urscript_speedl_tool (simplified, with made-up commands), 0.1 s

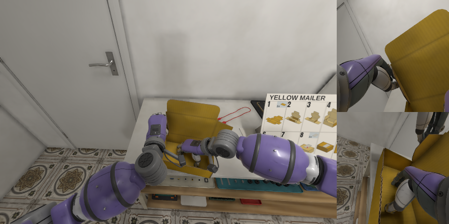R 86 537 285, -2 100 -1, -80 -1 60, 60, tips 13 9 124, 21 82 126, 3 85 125, -12 83 122. L -18 392 366, 9 69 71, 7 71 -70, 11, tips 17 -34 125, 19 -61 126, 4 -58 125, -13 -58 121. Base. Camera 1315, 0 66 75, 100 0 0

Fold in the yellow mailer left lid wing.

right: speedl(in_tool([0.000, 0.000, 0.000, 0.00, 0.00, 0.00]), a=5)
right: rq_move(148)
right: set_thumb([0.001, 0.073, -0.011])
right: set_index([0.000, -0.042, -0.005])
right: set_middle([-0.004, -0.039, -0.010])
right: set_ring([0.000, 0.000, 0.000])
left: speedl(in_tool([0.012, -0.015, 0.012, 0.12, -0.12, -0.02]), a=5)
left: rq_move(238)
left: set_thumb([0.000, 0.000, 0.000])
left: set_index([0.001, 0.009, 0.002])
left: set_middle([0.000, 0.000, 0.000])
left: set_ring([0.000, 0.000, 0.000])
set_base([0.000, 0.000, 0.00])
